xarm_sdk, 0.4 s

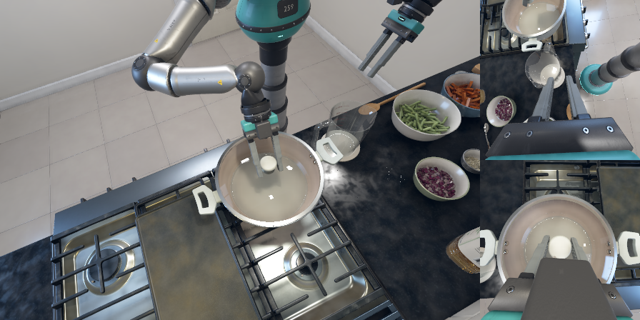R 447 -245 155, 56 -6 -83, -12 -99 -1, 43. L 330 112 236, 6 -57 -82, -100 0 -7, 25. Camera 733 -397 720, -52 14 -84, 40 91 -9
right.set_servo_cartesian([446.9, -244.9, 155.1, -179.6, -34.0, -6.9])
right.set_gripper_position(452)
left.set_servo_cartesian([329.8, 111.9, 236.1, -174.8, -34.8, -92.9])
left.set_gripper_position(265)

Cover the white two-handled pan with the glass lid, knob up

right.set_servo_cartesian([445.9, -244.8, 155.1, -179.5, -34.0, -6.9])
right.set_gripper_position(579)
left.set_servo_cartesian([329.5, 111.9, 236.1, -174.7, -34.8, -92.9])
